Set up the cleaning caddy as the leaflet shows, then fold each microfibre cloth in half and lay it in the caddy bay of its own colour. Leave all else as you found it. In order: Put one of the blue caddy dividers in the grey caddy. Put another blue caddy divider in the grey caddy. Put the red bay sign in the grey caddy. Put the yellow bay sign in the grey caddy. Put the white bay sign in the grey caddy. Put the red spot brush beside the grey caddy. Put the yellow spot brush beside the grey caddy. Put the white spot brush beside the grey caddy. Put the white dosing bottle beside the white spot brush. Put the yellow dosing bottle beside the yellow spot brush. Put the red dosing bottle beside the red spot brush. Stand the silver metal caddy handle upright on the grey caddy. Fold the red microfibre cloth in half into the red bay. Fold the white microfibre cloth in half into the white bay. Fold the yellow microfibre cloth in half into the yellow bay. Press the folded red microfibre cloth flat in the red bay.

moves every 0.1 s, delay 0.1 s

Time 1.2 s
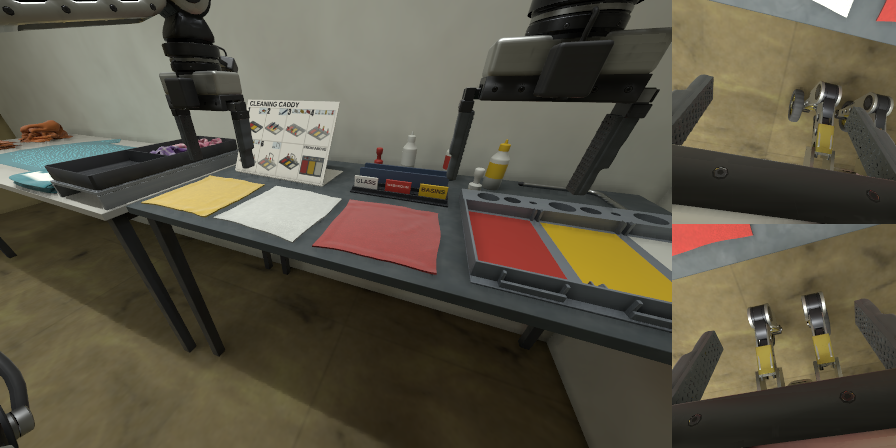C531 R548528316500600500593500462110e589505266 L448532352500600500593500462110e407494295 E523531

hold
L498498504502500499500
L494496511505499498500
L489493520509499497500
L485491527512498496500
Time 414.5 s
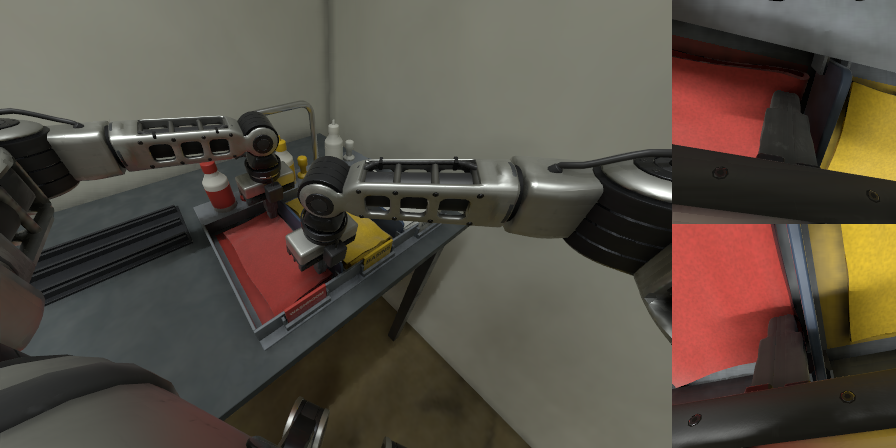C544 R491601319490599513579500561000e563536289 L458601359490599512579500561000e404538313 E520544

hold
hold
R499498500 L498499501
R500494500500499500514 L499495501500500500514
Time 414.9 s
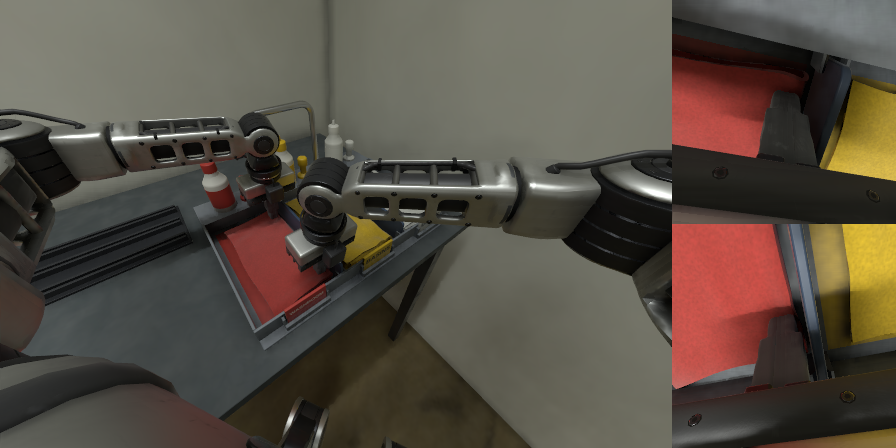C544 R490601319490599513579500561000e563536289 L459601359490599512579500561000e404539313 E520544

R500488499500499500507 L499491500500500500506
R500483498 L500485498500500500495
R500475497500500501506 L500476498
R500469495500500500511 L500469497500500500506
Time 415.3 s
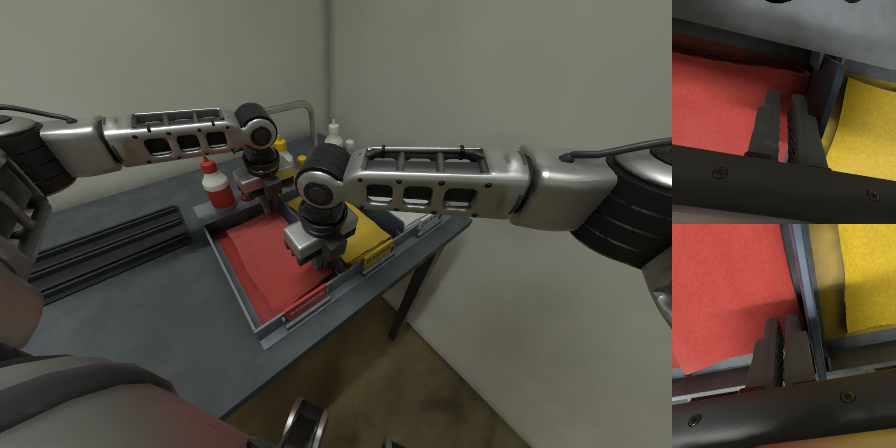C544 R491595318490599513578500562005e564534289 L458596359490599512579500561008e404537312 E520544

R502466494 L500467494
R505467493500500500519 L500469492500500500518e497487497
R511471493 L501472489
R516475492499500500523 L504474485500500501523
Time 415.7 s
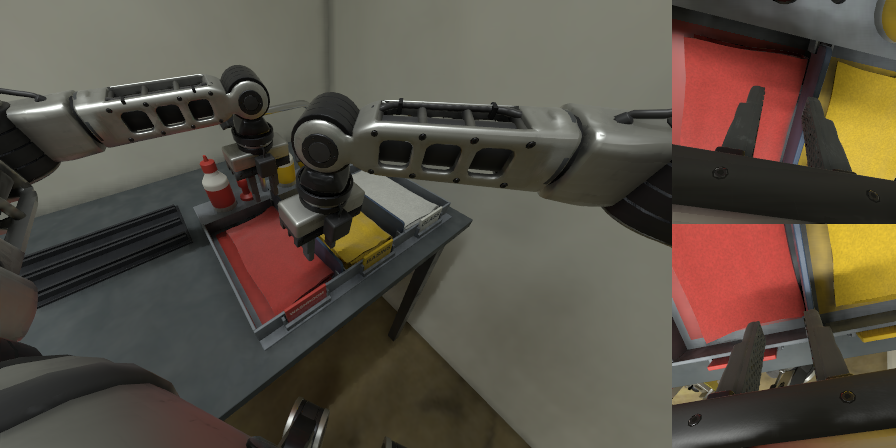C544 R492581315490599513578500562034e566527288 L458582356491599513579500561032e402533311 E520544

R521478491 L507477480
R525481489500500500522 L508479477500499500523
R527483489e527489489 L509481474
R527484489500500500523 L509481473499500500523
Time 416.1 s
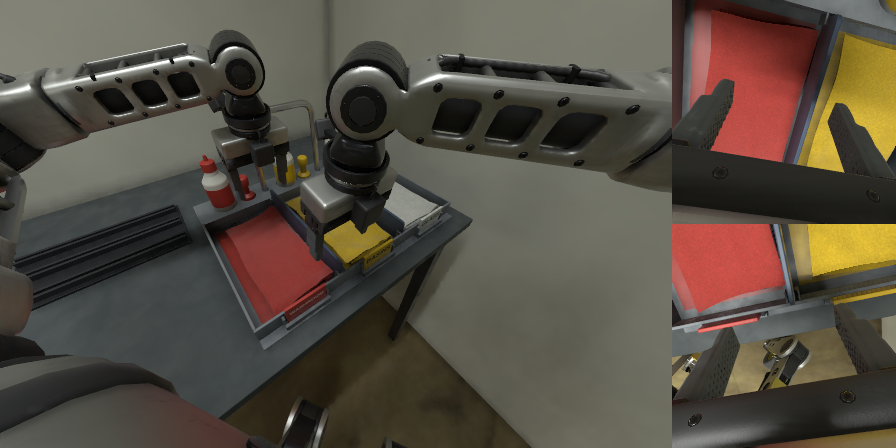C544 R502572311490599513578500562079e575523285 L461572347490599513579500562078e402529311 E520544

R527483490 L508481473
R527483490499500500507 L508482474500500500508
R521486492 L506487480
R514492495 L504492487
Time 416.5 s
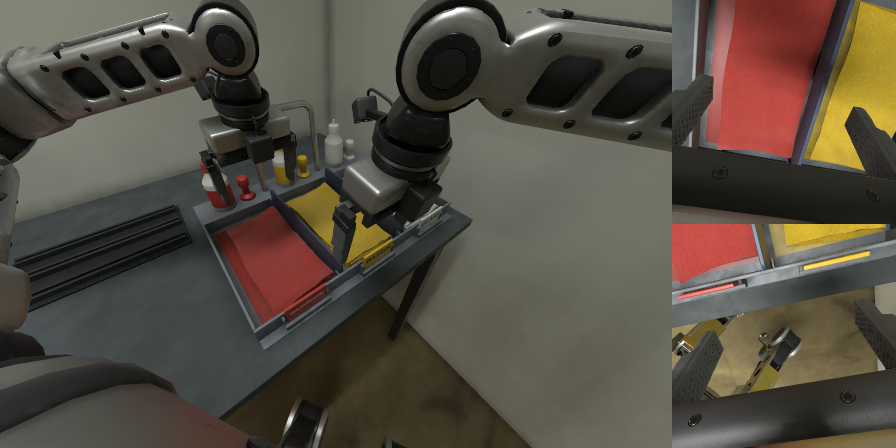C544 R513564307489599512579501562110e586519280 L465564336490599513579499562110e402526310 E520544

R506496498
R502499499 L501499499
hold
hold
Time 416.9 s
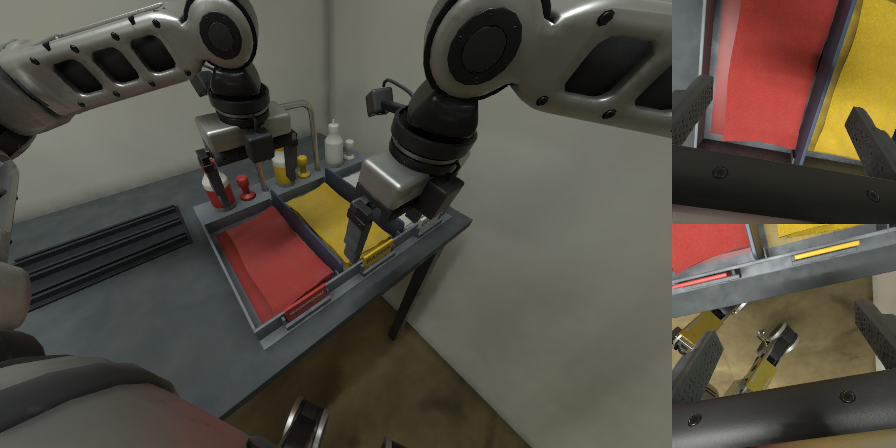C544 R516563306489599512578501562110e589519278 L466563334490599513579500562110e403525311 E520544

hold
hold
hold
hold
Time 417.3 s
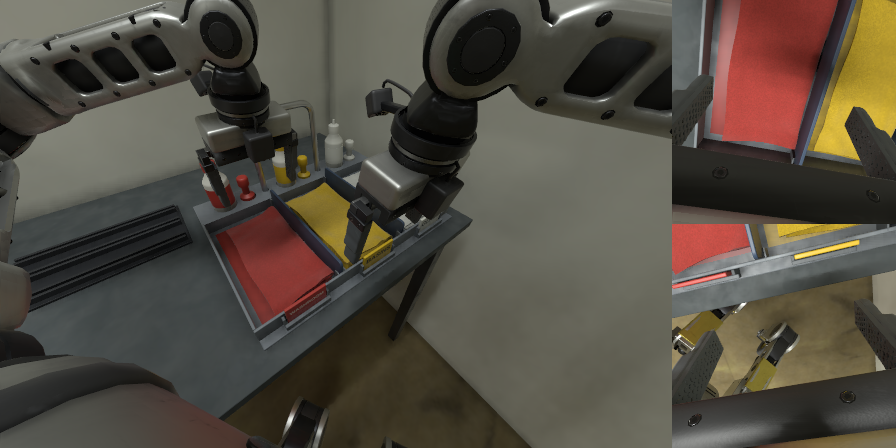C544 R516563306489599512578501562110e589519278 L466563334490599513579500562110e403525311 E520544

hold
hold
hold
hold
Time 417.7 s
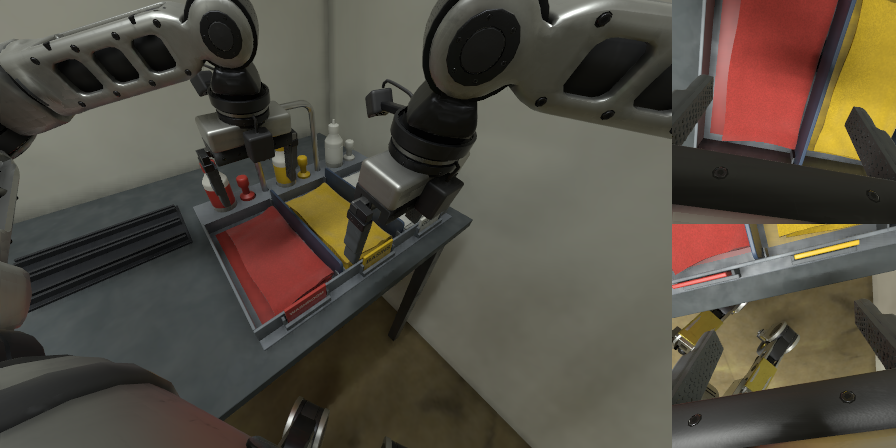C544 R516563306489599512578501562110e589519278 L466563334490599513579500562110e403525311 E520544

done
